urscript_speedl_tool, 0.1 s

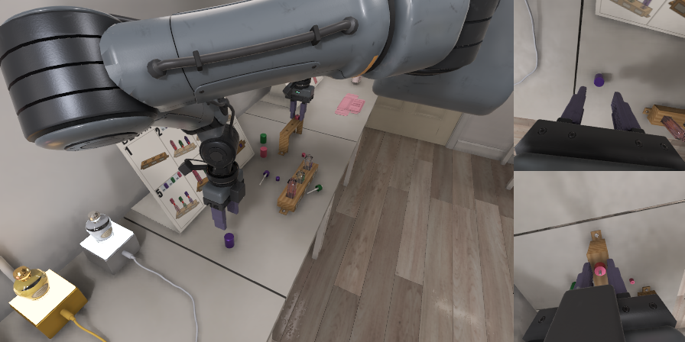R 161 547 998, 0 100 0, 89 0 -46, 28. L -70 527 463, 0 100 0, 46 0 89, 46. Camera 1440, 0 64 77, 100 0 0

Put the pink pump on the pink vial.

speedl(in_tool([0.000, 0.000, 0.000, 0.00, 0.00, 0.00]), a=5) # right
rq_move(190) # right
speedl(in_tool([0.000, 0.000, 0.000, 0.00, 0.00, 0.00]), a=5) # left
rq_move(131) # left
